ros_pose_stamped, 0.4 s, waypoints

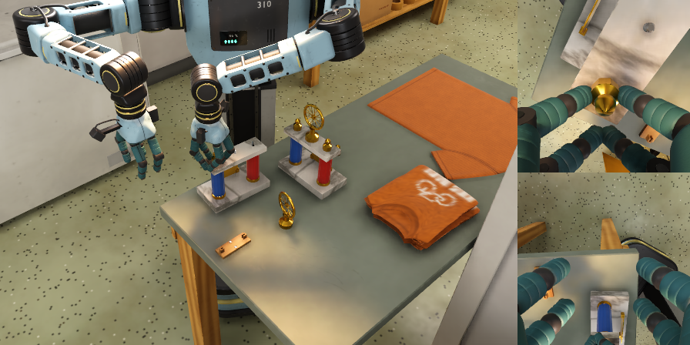R 436 -281 240, 0 0 -100, -87 -49 0, 49, tips 19 -33 131, 19 33 131, -19 32 131, -19 -32 131. L 358 -128 154, 0 0 -100, 54 84 0, 16, tips 19 17 130, 19 -15 131, -19 -6 131, -19 5 131. Base. Camera 1320 -154 985, -73 11 -67, 15 99 0
right_pose: {position: {x: 0.4365, y: -0.2814, z: 0.2401}, orientation: {x: 0.863, y: -0.505, z: -0.001, w: 0.001}}
right_gripper: {position: 0.0495}
right_thumb: {thumb_x: 0.0188, thumb_y: -0.0331, thumb_z: 0.1314}
right_index: {index_x: 0.0186, index_y: 0.0326, index_z: 0.1314}
right_middle: {middle_x: -0.0186, middle_y: 0.0325, middle_z: 0.1312}
right_ring: {ring_x: -0.0186, ring_y: -0.0324, ring_z: 0.1310}
left_pose: {position: {x: 0.3578, y: -0.1276, z: 0.1536}, orientation: {x: -0.280, y: -0.960, z: 0.002, w: 0.001}}
left_gripper: {position: 0.0158}
left_thumb: {thumb_x: 0.0189, thumb_y: 0.0168, thumb_z: 0.1304}
left_index: {index_x: 0.0186, index_y: -0.0152, index_z: 0.1307}
left_middle: {middle_x: -0.0186, middle_y: -0.0061, middle_z: 0.1310}
left_ring: {ring_x: -0.0186, ring_y: 0.0045, ring_z: 0.1311}
base: {forward: 0.0000, left: 0.0000, turn_left: 0.000}

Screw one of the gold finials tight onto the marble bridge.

right_pose: {position: {x: 0.4364, y: -0.2815, z: 0.2401}, orientation: {x: 0.863, y: -0.505, z: -0.001, w: 0.001}}
right_gripper: {position: 0.0499}
right_thumb: {thumb_x: 0.0188, thumb_y: -0.0333, thumb_z: 0.1314}
right_index: {index_x: 0.0186, index_y: 0.0324, index_z: 0.1315}
right_middle: {middle_x: -0.0186, middle_y: 0.0321, middle_z: 0.1312}
right_ring: {ring_x: -0.0186, ring_y: -0.0322, ring_z: 0.1311}
left_pose: {position: {x: 0.3530, y: -0.1323, z: 0.1540}, orientation: {x: -0.452, y: -0.892, z: 0.001, w: 0.002}}
left_gripper: {position: 0.0011}
left_thumb: {thumb_x: 0.0187, thumb_y: 0.0062, thumb_z: 0.1268}
left_index: {index_x: 0.0186, index_y: 0.0018, index_z: 0.1241}
left_middle: {middle_x: -0.0186, middle_y: 0.0119, middle_z: 0.1214}
left_ring: {ring_x: -0.0186, ring_y: -0.0135, ring_z: 0.1213}
base: {forward: -0.0002, left: 0.0000, turn_left: 0.000}
